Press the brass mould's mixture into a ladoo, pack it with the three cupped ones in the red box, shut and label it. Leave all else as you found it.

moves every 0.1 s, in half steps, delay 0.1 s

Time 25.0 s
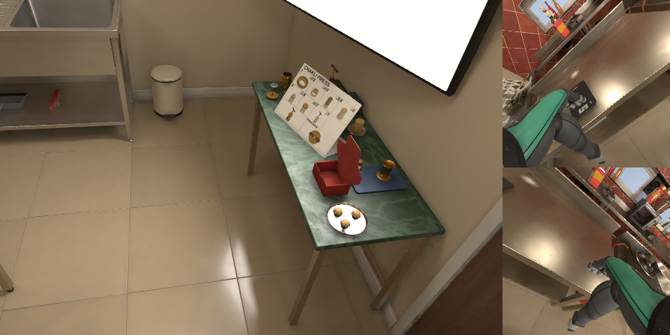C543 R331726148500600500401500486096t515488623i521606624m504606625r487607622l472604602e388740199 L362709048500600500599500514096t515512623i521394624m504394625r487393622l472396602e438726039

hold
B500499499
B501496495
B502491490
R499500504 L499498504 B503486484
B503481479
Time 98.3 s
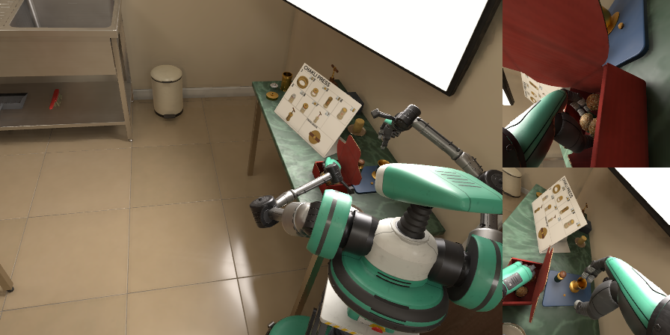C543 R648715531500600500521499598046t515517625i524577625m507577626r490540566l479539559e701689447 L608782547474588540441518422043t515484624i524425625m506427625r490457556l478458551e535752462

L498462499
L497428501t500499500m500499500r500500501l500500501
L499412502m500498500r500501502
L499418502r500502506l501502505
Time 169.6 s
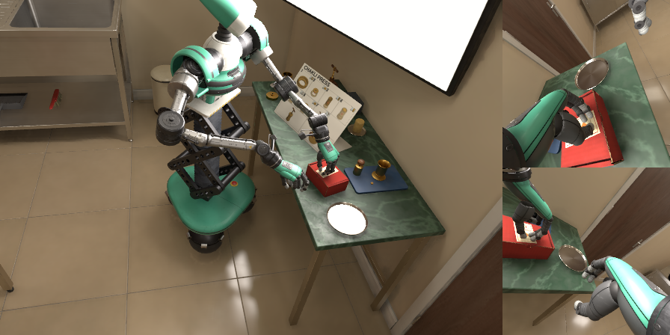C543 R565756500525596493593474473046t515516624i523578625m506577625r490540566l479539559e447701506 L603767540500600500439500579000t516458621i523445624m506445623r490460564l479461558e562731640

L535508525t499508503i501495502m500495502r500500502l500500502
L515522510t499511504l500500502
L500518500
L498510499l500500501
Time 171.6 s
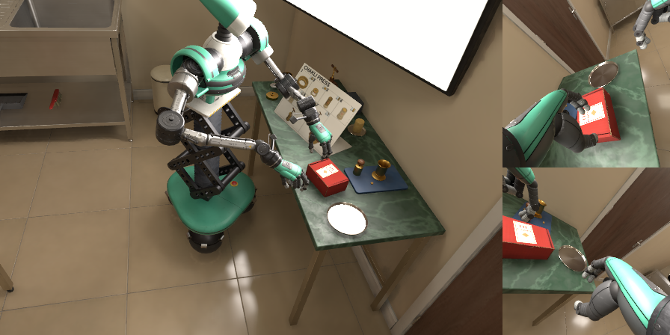C543 R565755500525596492593474473046t515516624i523578625m506577625r490540566l479539559e447701506 L589751551510599492427512567049t515485625i523421625m507421626r490460566l479461560e564736652

L420442511489484489500
L430452513492488493500
L458472509
L483490504501498498500
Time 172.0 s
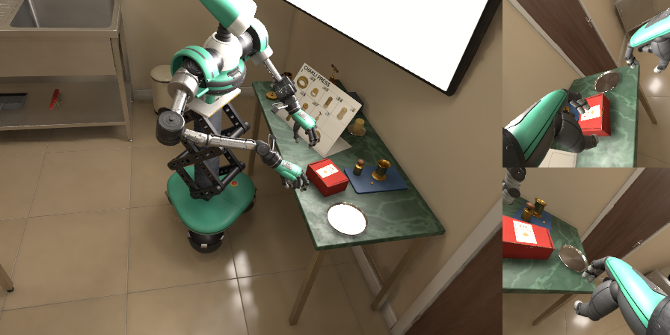C543 R565755500525596493593474473046t515516624i523578625m506577625r490540566l479539559e447701506 L575741554516598487422521560050t515485625i523420625m507420626r490460566l479461560e561738650

hold
L500498500500500500500
hold
hold
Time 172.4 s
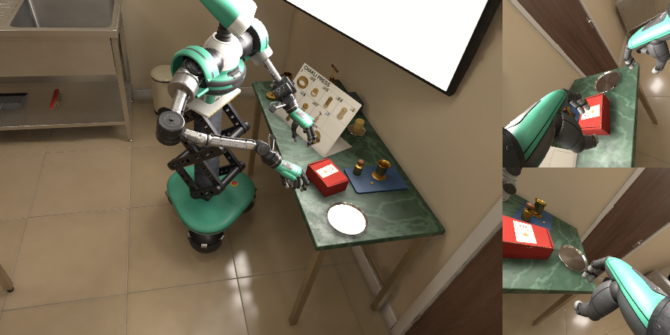C543 R565755500525596493593474473046t515516624i523578625m506577625r490540566l479539559e447701506 L575741554517598487422521560050t515485625i523420625m507420626r490460566l479461560e561738650

L500500500
hold
hold
hold
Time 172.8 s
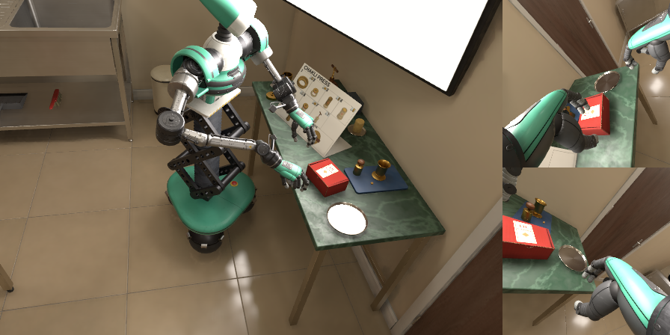C543 R565755500525596493593474473046t515516624i523578625m506577625r490540566l479539559e447701506 L575741554516598487422521560050t515485625i523420625m507420626r490460566l479461560e561738650

hold
hold
hold
hold
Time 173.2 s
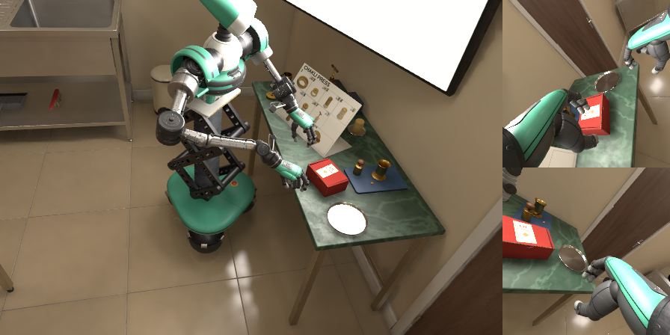C543 R565755500525596493593474473046t515516624i523578625m506577625r490540566l479539559e447701506 L575741553516598487422521560050t515485625i523420625m507420626r490460566l479461560e561738650

done
